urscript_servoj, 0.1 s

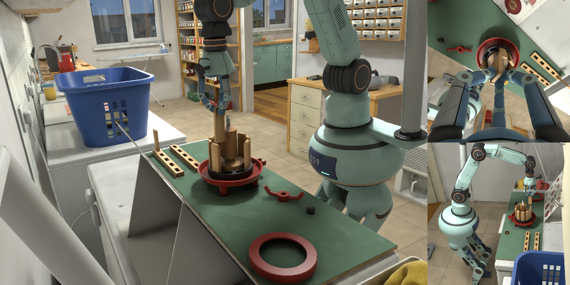R joints -12 17 87 -2 68 90, 492 96 256, 0 -1 -100, 21 -98 1, 4, tips 0 -14 146, 4 6 142, -6 5 144. Torso joints 280. Base. Camera 808 881 473, -33 -88 -34, -93 37 -6
servoj([-0.2012, 0.2963, 1.5247, -0.0399, 1.1881, 1.5750])
rq_move(248)
set_thumb([0.000, -0.014, 0.146])
set_index([0.004, 0.006, 0.142])
set_middle([-0.006, 0.005, 0.144])
set_torso([0.280])
set_base([0.000, 0.000, 0.0000])

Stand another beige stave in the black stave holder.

servoj([-0.2570, 0.2303, 1.7190, -0.0421, 1.0688, 1.7406])
rq_move(231)
set_thumb([0.002, 0.011, 0.130])
set_index([-0.014, -0.008, 0.127])
set_middle([0.007, -0.017, 0.129])
set_base([0.000, 0.000, 0.0001])
